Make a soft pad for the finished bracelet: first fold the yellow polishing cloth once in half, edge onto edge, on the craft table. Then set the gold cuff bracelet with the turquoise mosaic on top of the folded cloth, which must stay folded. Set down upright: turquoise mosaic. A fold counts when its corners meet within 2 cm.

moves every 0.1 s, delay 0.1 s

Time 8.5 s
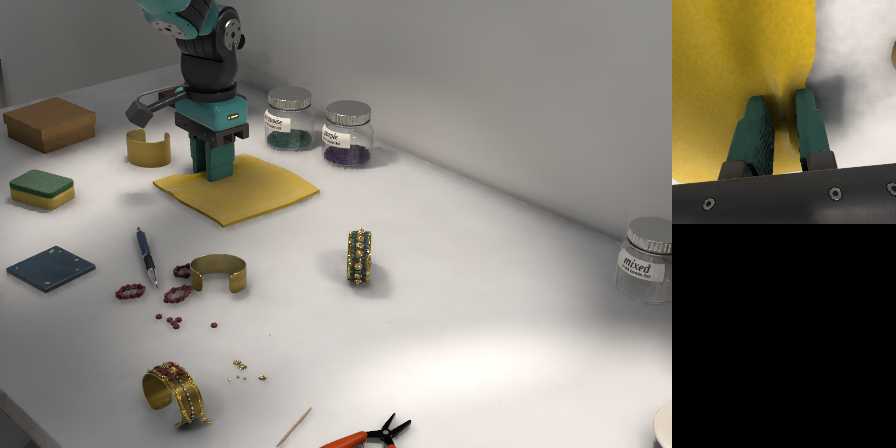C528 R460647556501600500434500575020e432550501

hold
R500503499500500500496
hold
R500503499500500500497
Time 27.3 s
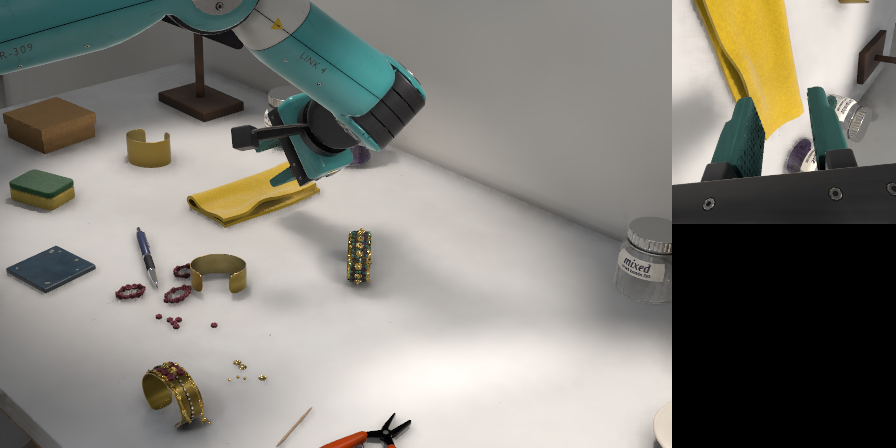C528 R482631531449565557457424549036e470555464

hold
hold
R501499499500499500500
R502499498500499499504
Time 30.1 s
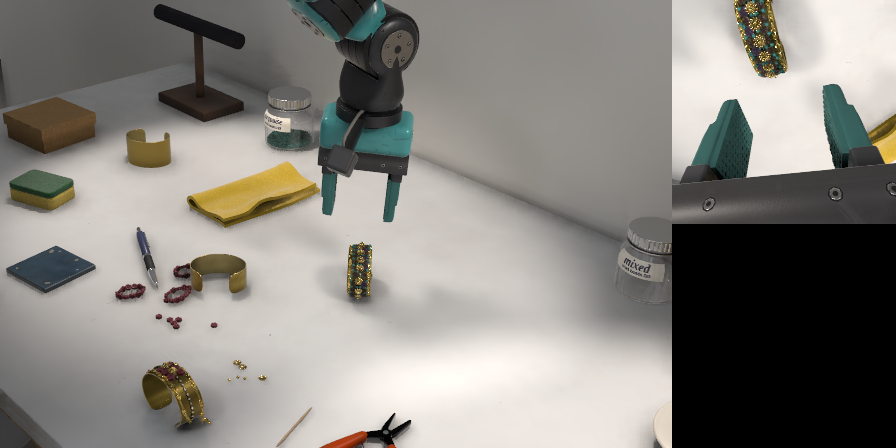C528 R508629495496600502401496510056e459529463

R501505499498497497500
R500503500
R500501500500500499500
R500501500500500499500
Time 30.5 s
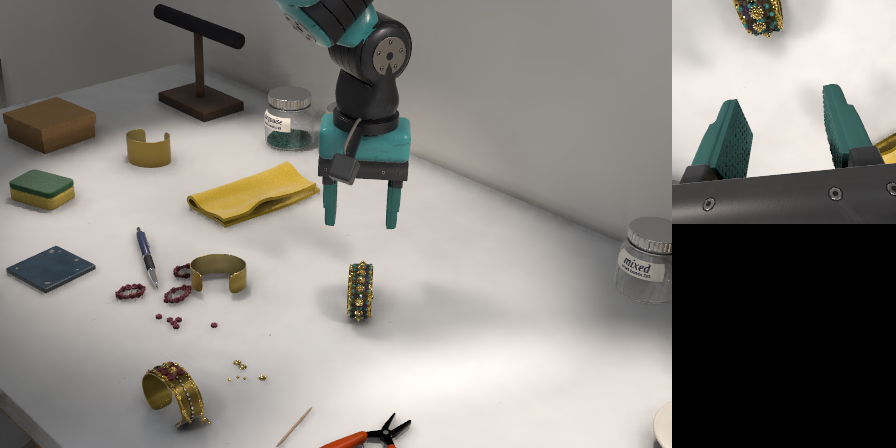C528 R508631494499600500400499506056e458530465

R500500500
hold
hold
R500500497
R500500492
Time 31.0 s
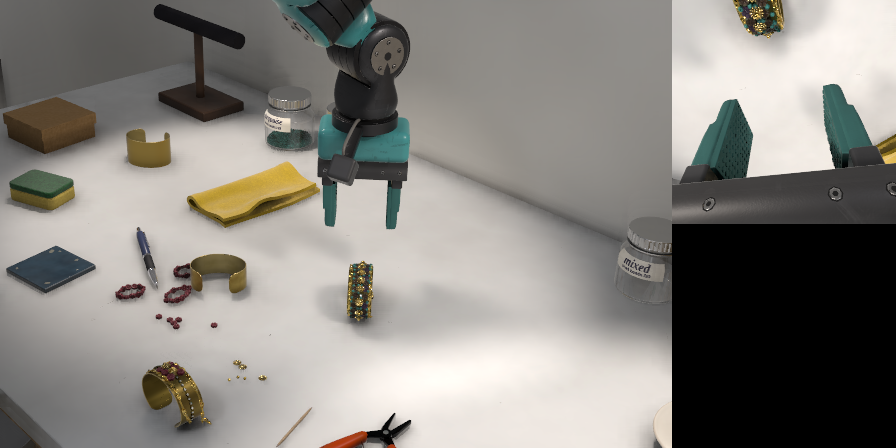C528 R508631494500600500400500506056e458530465

R500500485
R500500480500501500500
R501501475
R501502474
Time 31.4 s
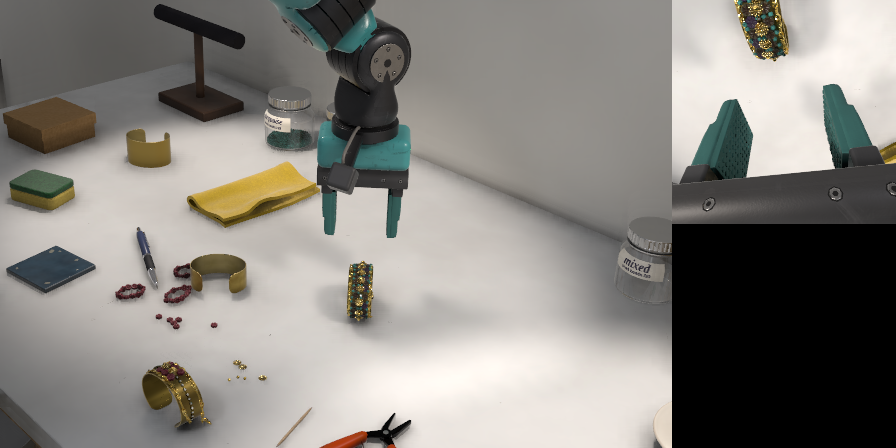C528 R508631490500600500400500506056e458528462

R500504475
R500506479
R500507485
R500506492
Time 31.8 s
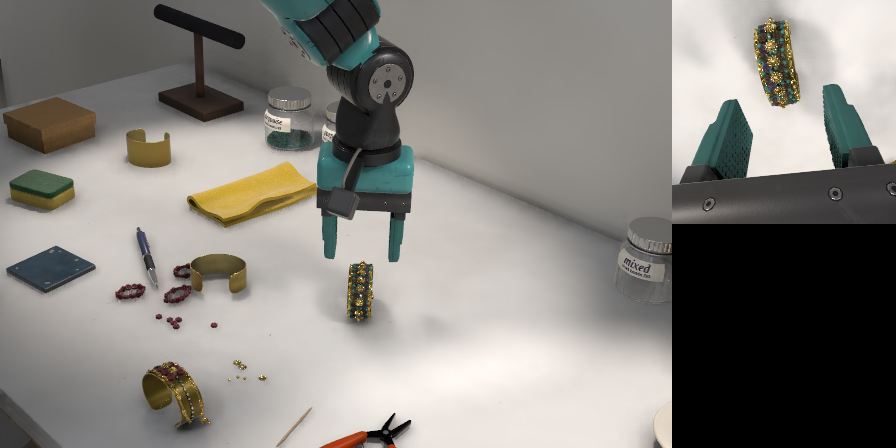C528 R508632479500600500400500507056e460526456

R500504496
hold
hold
hold
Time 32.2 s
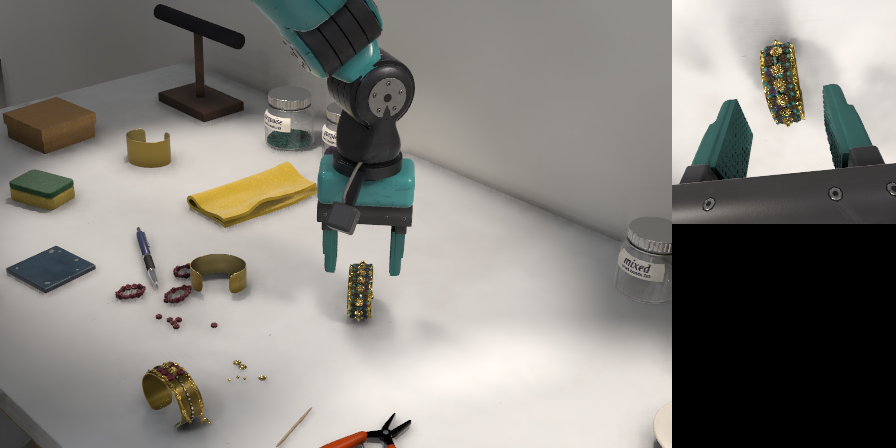C528 R508635476500600500400500507056e461527455

R499501500
R499503500500500500496
R500506500
R501508500500500500494
R500510500
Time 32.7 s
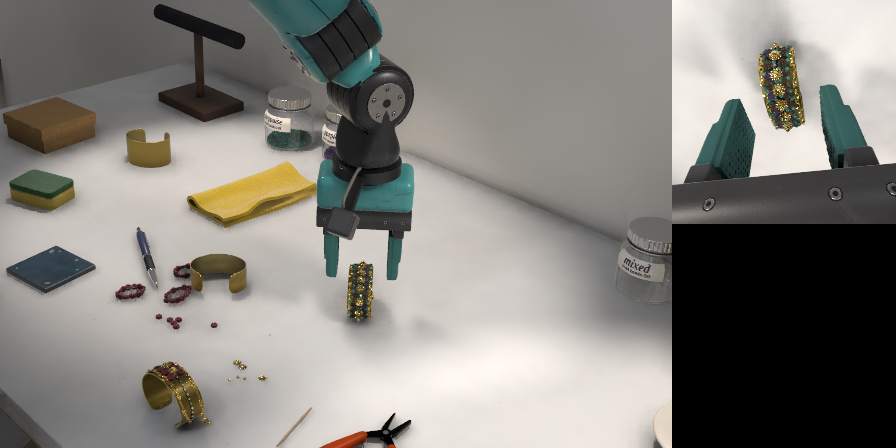C528 R508637476500600500400500507048e461528456

R500511500500500500497
R500511500
R500509500
R500506500
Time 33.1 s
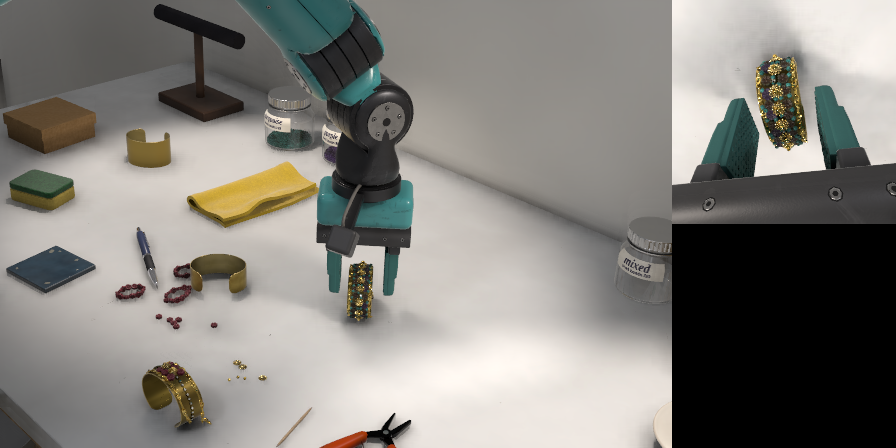C528 R508641476500600500400500507045e463531456

R500504500
R500502500
R500501500500500500503
hold
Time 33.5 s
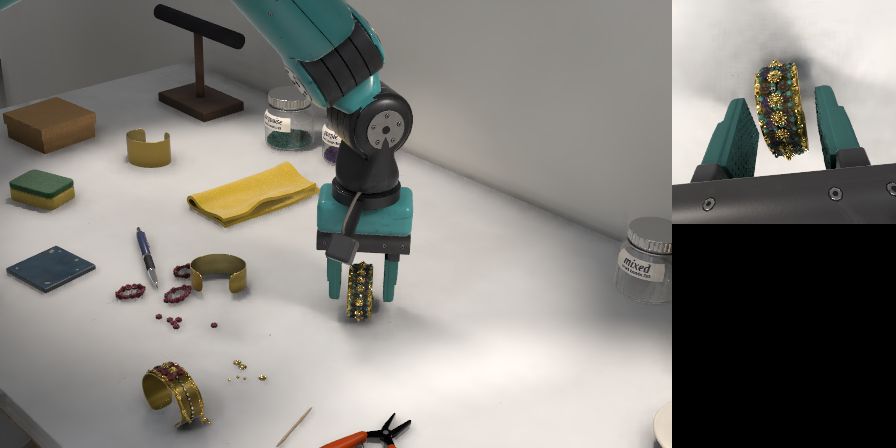C528 R508643476500600500400500507047e464532457

R500500500500500500496
hold
hold
R500500500500500500497
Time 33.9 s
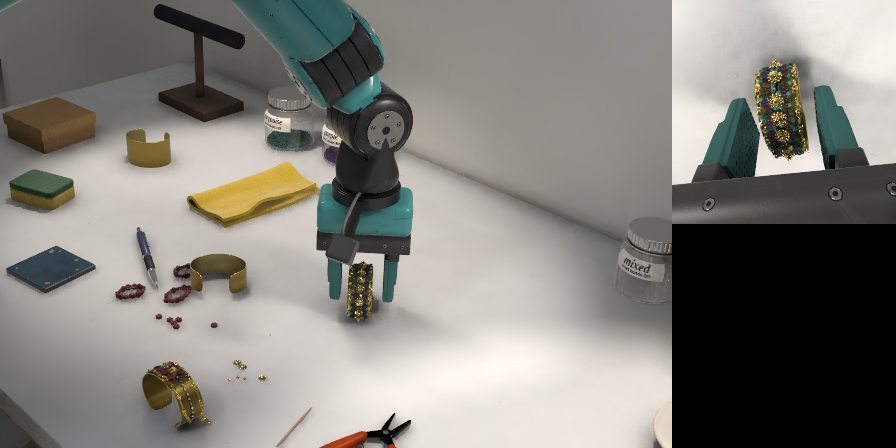C528 R508643476500600500400500507044e464532457

hold
R500500500500500500497
hold
R500499500500500500497
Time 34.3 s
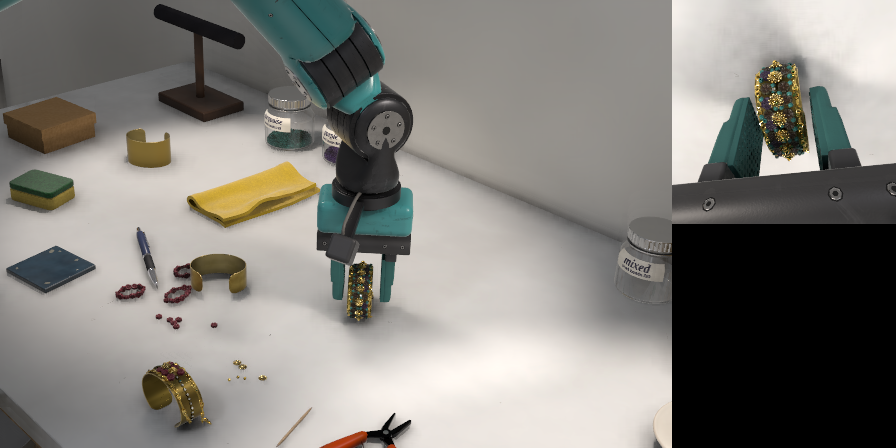C528 R508643476500600500400500507038e464532457

hold
R500500500500500500497
hold
R500500500500500500497
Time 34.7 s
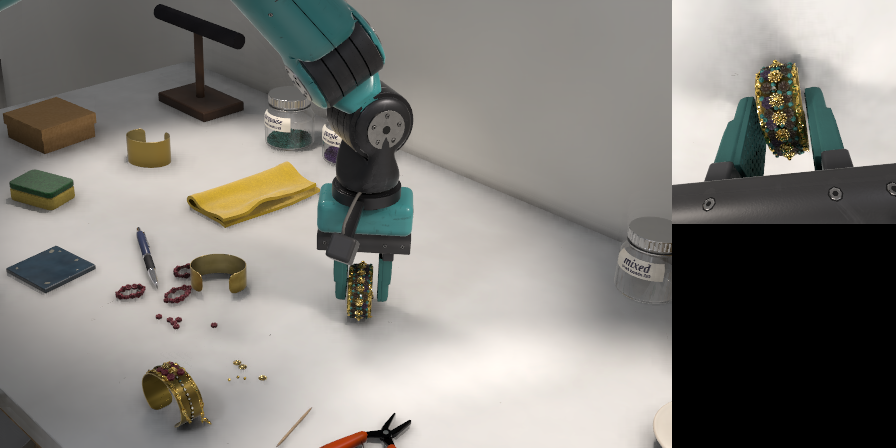C528 R508643476500600500400500507032e464532457

hold
R500500500500500500497
hold
R500500500500500500497
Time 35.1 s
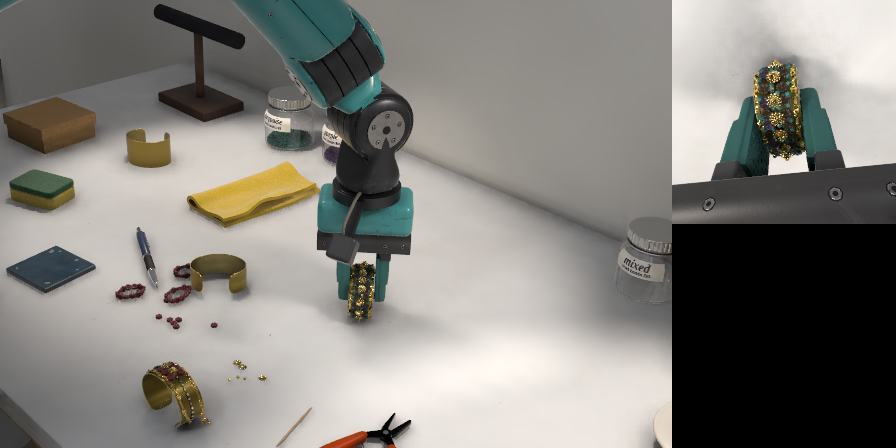C528 R508643476500600500400500507026e464532457

hold
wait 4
R500498500500501500500
R500496500500502500500
R499492500500503500500
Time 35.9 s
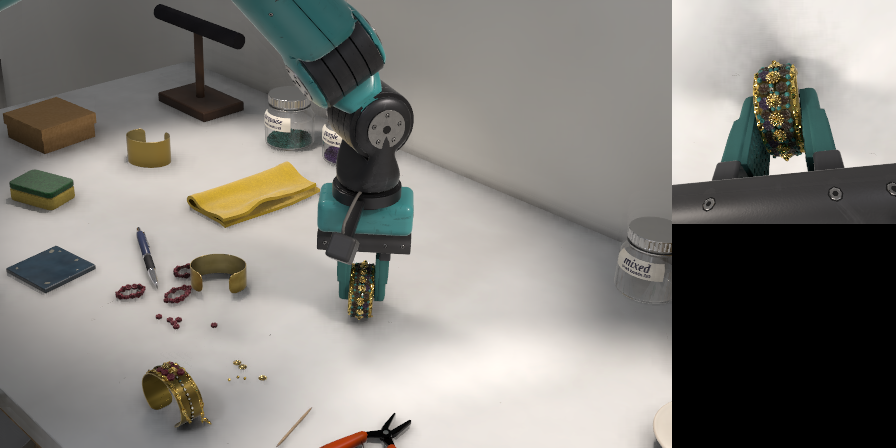C528 R509642476500600500400500508025e464532457

R499489501500503500500
R499485502500505500500
R498483504500506500500
R496480507500507500500
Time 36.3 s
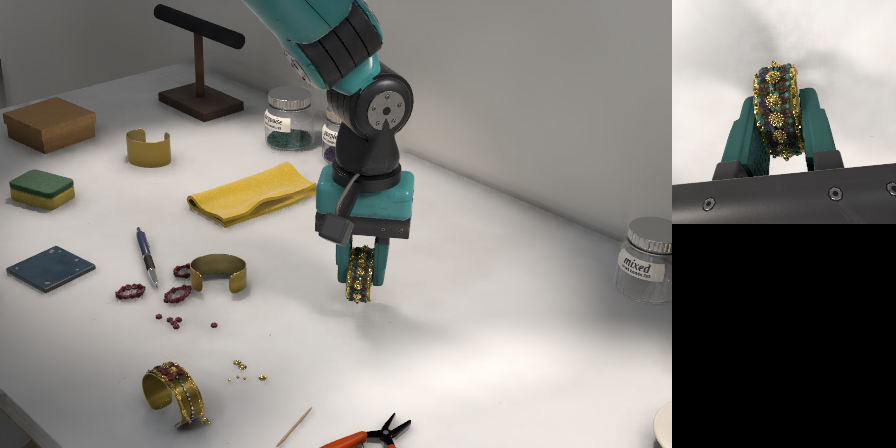C528 R508637476500600500401500514025e462529456

R494479512500508500500
R492481517500509500500
R489483521500509500500
R487486526500510500500
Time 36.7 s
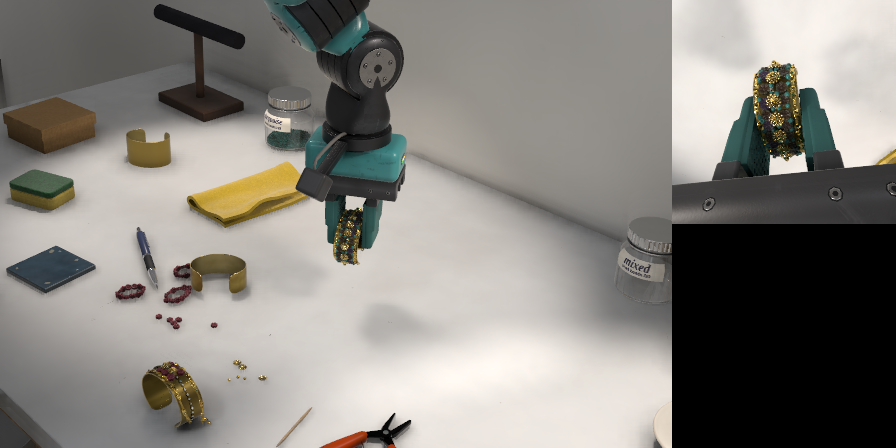C528 R505629482501600500404500526025e457523458

R484489530500511500500
R483491533500511500500
R482493534500511500500
R482495535500512501500
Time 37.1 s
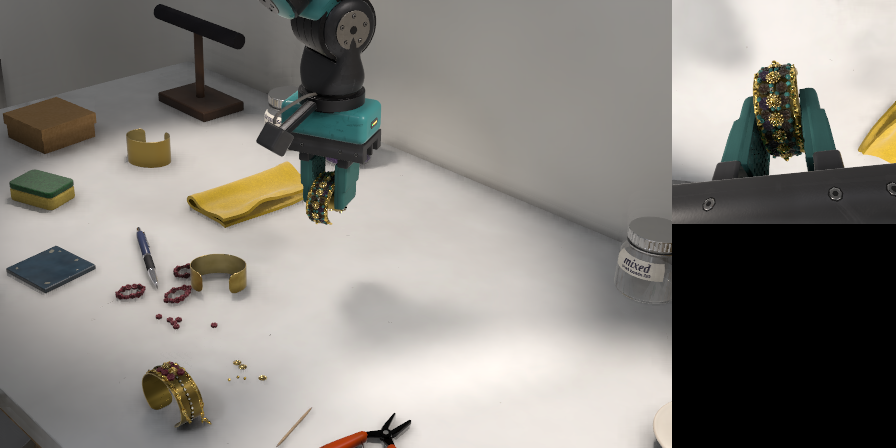C528 R498624495501600500409501542025e452521464

R482497535500511501500
R481498536501511500500
R481500535501511500500
R482501534500510500500
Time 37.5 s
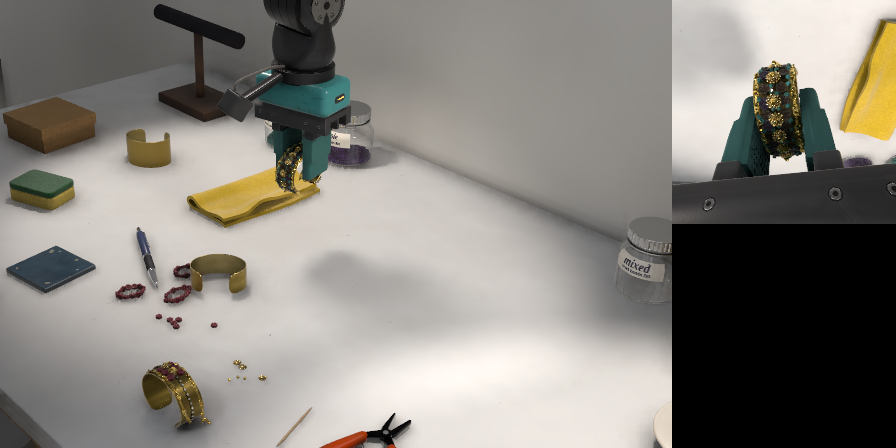C528 R490623511500600500418500557025e447522471

R482503534500509500500
R482504533500508500500
R484505531500508500500
R485508529500507500500
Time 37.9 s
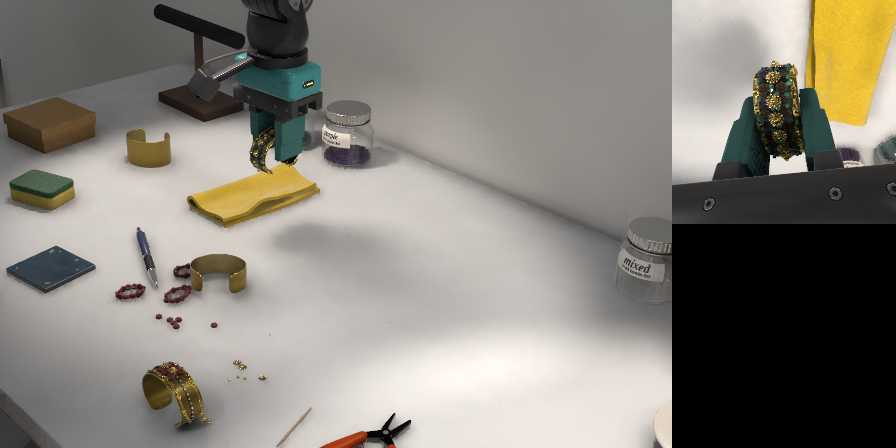C528 R482624525500600500426500567025e442525479

R486510527500505500500
R488513522501504500500
R490515518501503500500
R493516513500502500500
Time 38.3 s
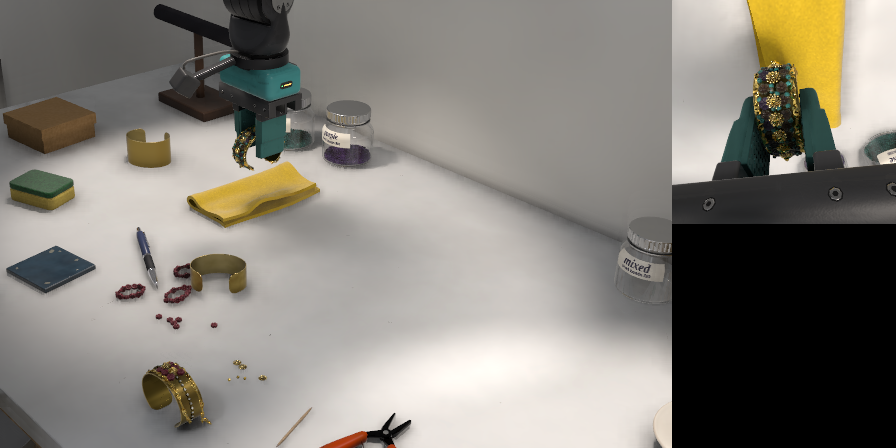C528 R477629536500600500432500573025e440531486

R496516508
R498515504
R499512502
R500508501
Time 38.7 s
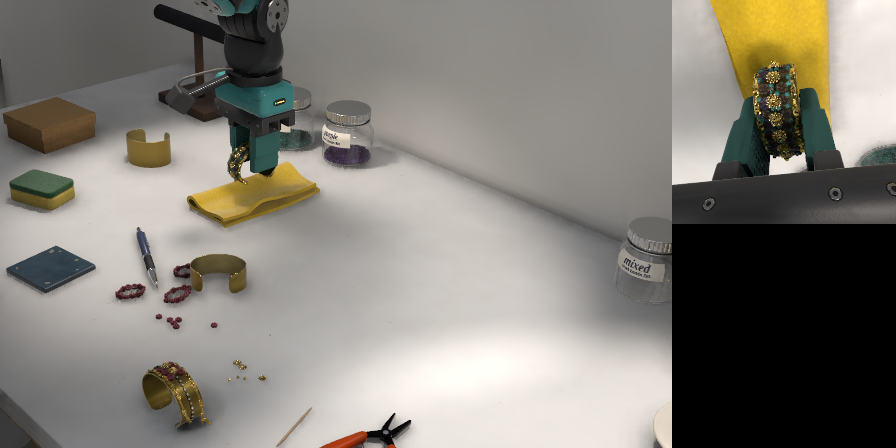C528 R475636539500600500433500574025e440537490

R500505500
hold
hold
hold
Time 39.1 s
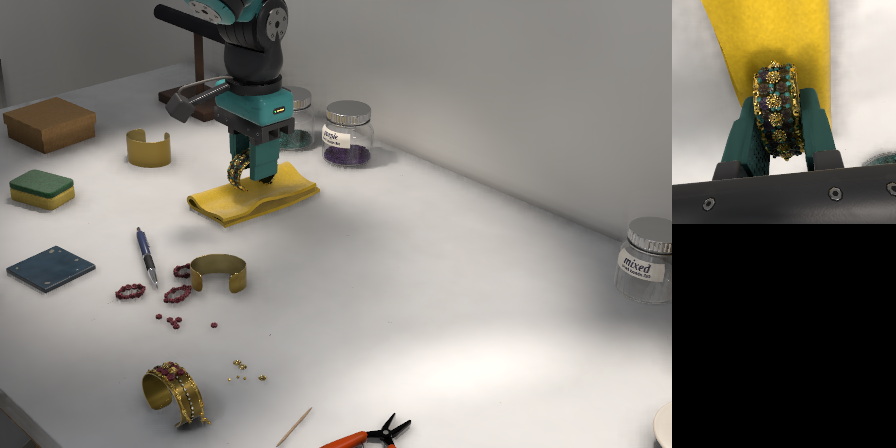C528 R475638539500600500432500574025e440539491

R500501500
hold
R500502500
R500504500
R500505500
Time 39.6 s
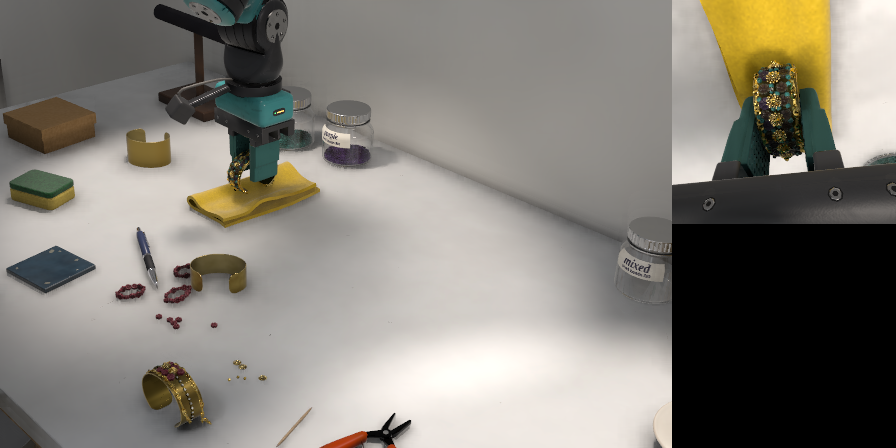C528 R475638539500600500432500574025e440539491

R500505500
R500504500
R500504500
R500503500
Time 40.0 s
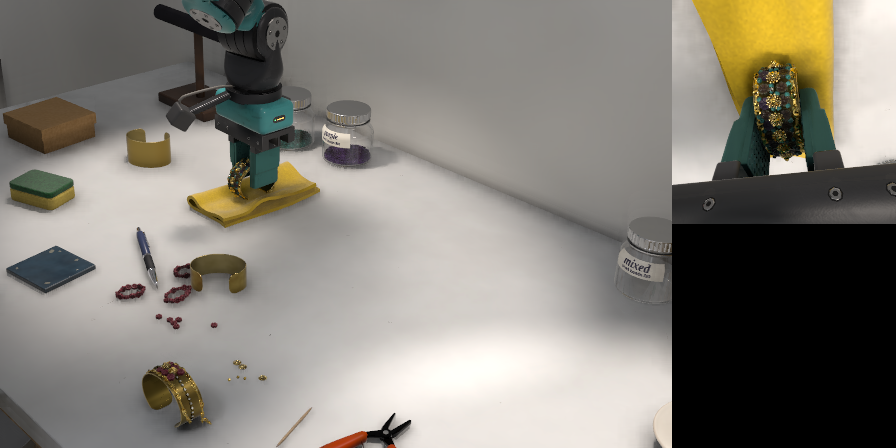C528 R475641539500600500432500574025e441541492

hold
hold
R500501500500500500506
R500500500500500500514
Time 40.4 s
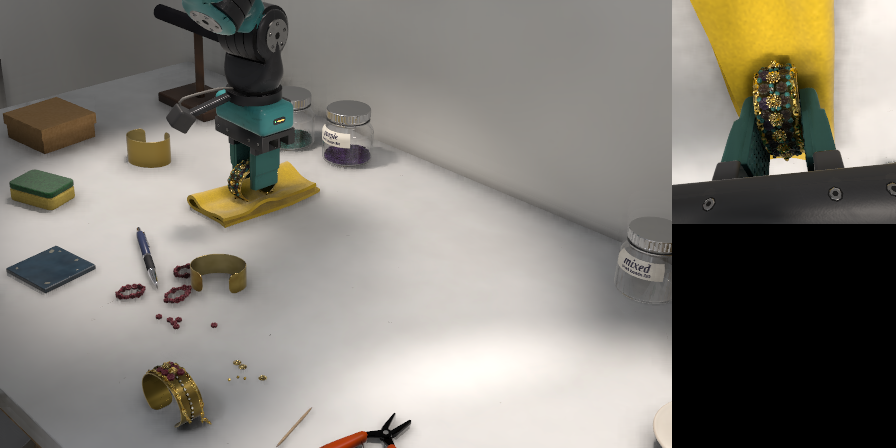C528 R475641539500600500432500574025e441541492

hold
R500498500500500500509
R500498500
R500498499
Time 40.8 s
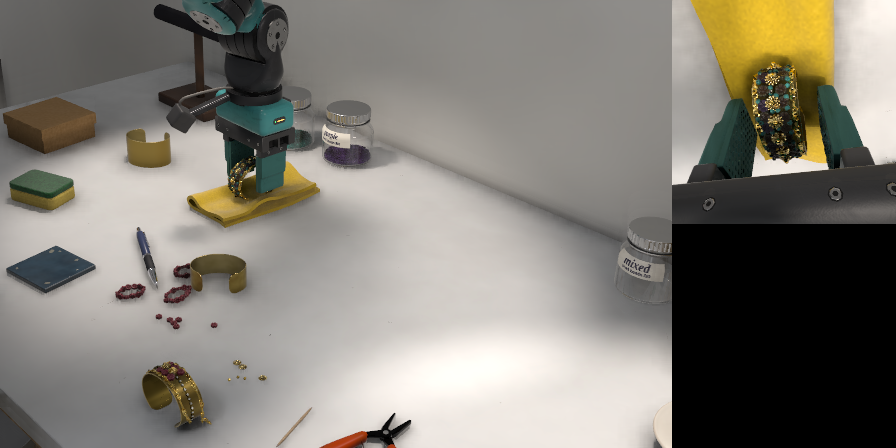C528 R475641539500600500432500574048e441541492

hold
hold
hold
R500497500500500500505
R500494500500500500510
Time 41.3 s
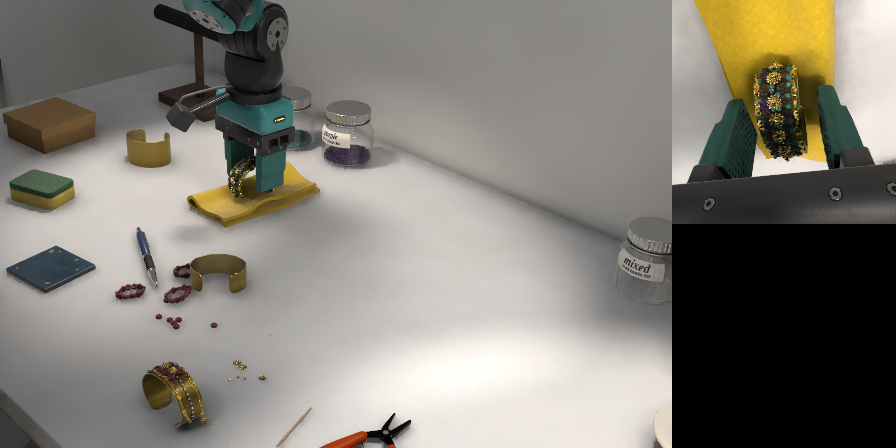C528 R475641539500600500432500574048e441540491

R499488500
R499483500500500500510
R499478500
R499475499500500500512
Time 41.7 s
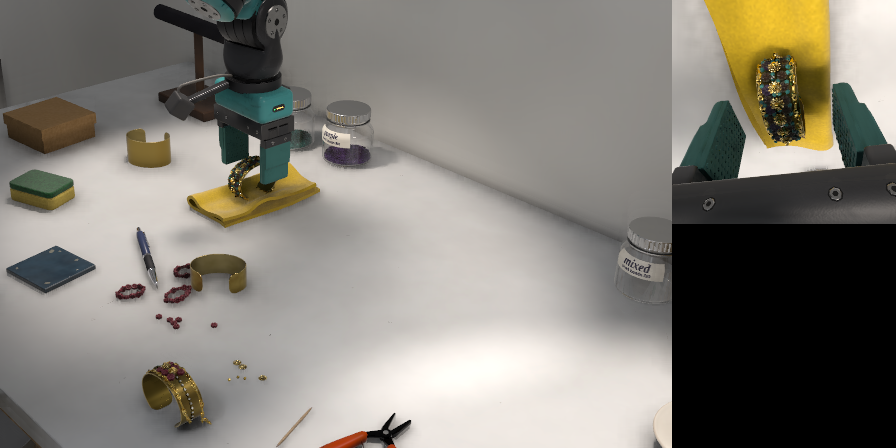C528 R475636539500600500432500574068e440537490

R497472497
R495471495500500500508
R493471493
R491472490500500500505
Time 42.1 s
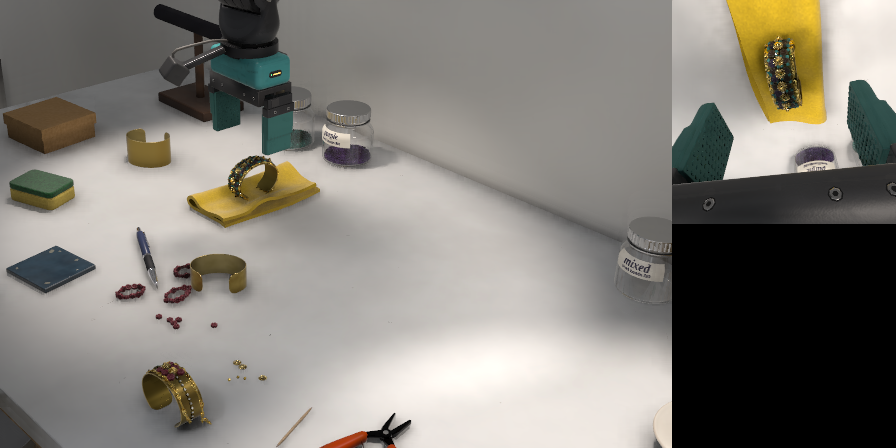C528 R474624538501600500432500574088e437529487

R488477488
R486481487
R487486487
R489491489
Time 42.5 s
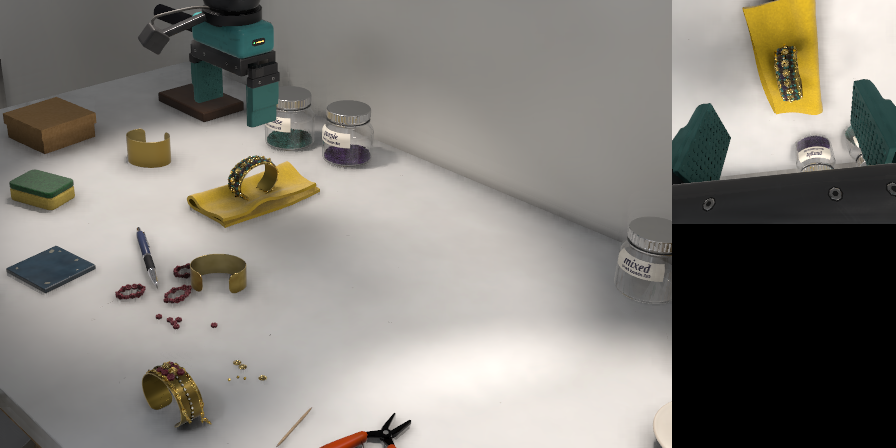C528 R470615534501600500432500574093e432519481

R491495492
R494497494
R498499497
hold
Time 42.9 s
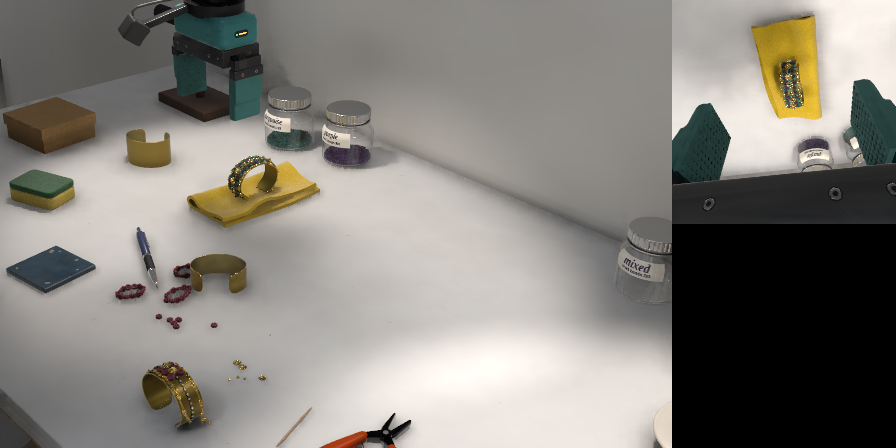C528 R465611529501600500432500574093e430514478

R500500500
hold
hold
hold
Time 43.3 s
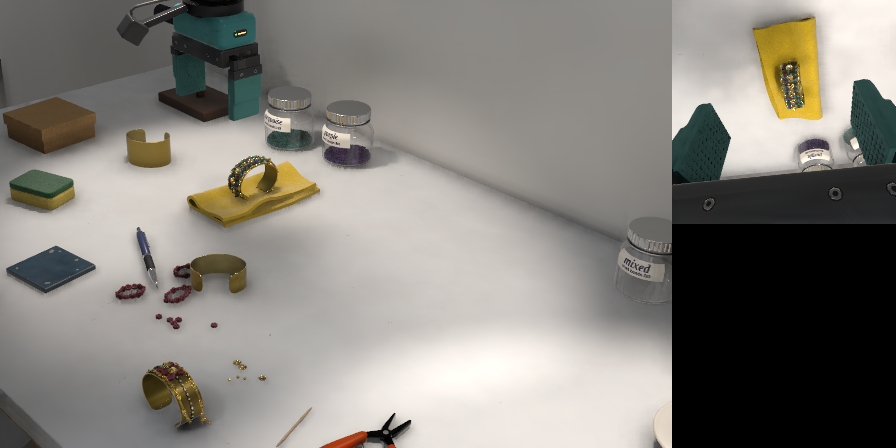C528 R465611529501600500432500574093e430514478

hold
hold
hold
hold
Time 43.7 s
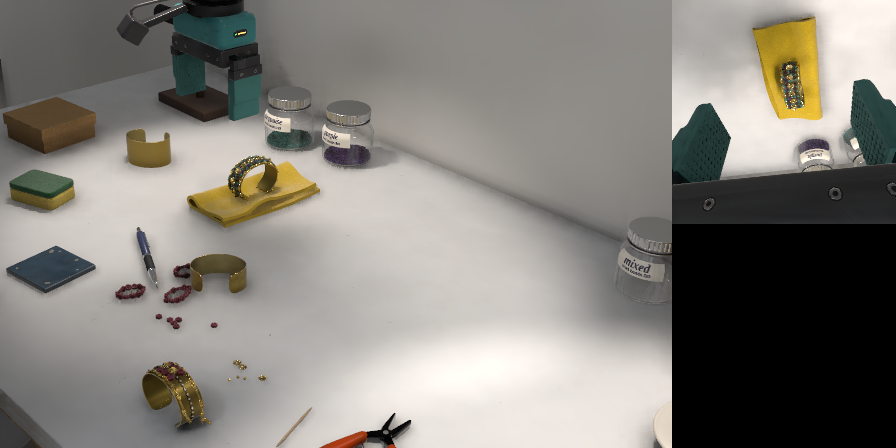C528 R465611529501600500432500574093e430514478

done
